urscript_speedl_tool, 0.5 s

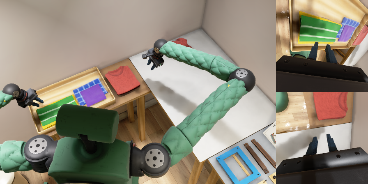R 30 1399 1179, -28 95 14, -53 -27 80, 30. L -640 1442 946, 40 89 21, 77 -45 45, 25. Base. Camera 1620, -3 82 57, 100 4 0

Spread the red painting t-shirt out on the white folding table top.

speedl(in_tool([0.001, 0.000, -0.001, 0.00, 0.00, 0.00]), a=5) # right
rq_move(186) # right
speedl(in_tool([-0.020, 0.197, -0.007, 0.28, 0.06, -0.17]), a=5) # left
rq_move(179) # left
set_base([0.000, 0.000, 0.000])
